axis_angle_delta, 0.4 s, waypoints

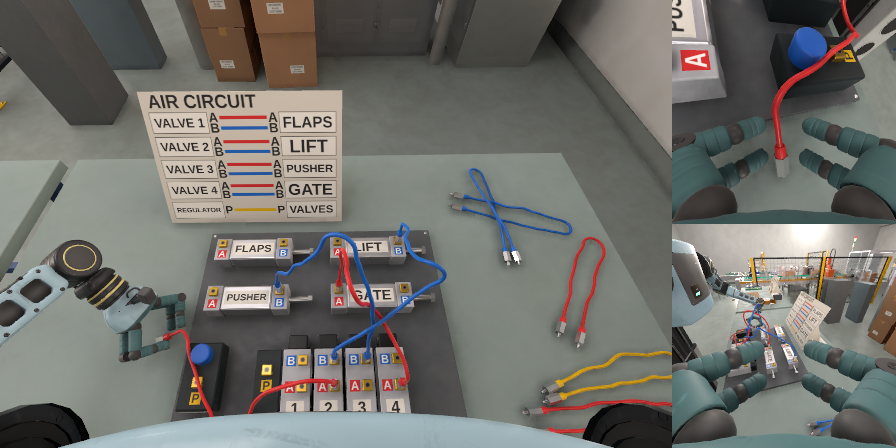R 341 -434 1215, 23 96 -18, 97 -24 0, 33, tips 19 -25 110, 19 25 109, -19 25 109, -19 -25 109. L 262 312 845, -38 -57 -73, -92 25 29, 30, tips 19 23 109, 19 -23 109, -19 -23 109, -19 23 109. Base. Head 0 57. Camera 121 0 1479, 54 0 -84, 0 -100 0

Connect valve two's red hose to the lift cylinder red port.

right position: 0.1 0.0 0.0; gripper: 3.3; thumb: 0.0 0.0 0.0; index: 0.0 0.1 0.0; middle: 0.0 0.0 0.0; ring: 0.0 -0.1 0.1
left position: 0.2 -0.9 0.0; rotation: 0.22 0.97 -0.05 9.2; thumb: 0.0 0.0 0.0; index: 0.0 0.0 0.0; middle: 0.0 -0.1 0.0; ring: 0.0 0.1 0.0
base: 0.0 0.0 0.0
head: -0.1 -0.1
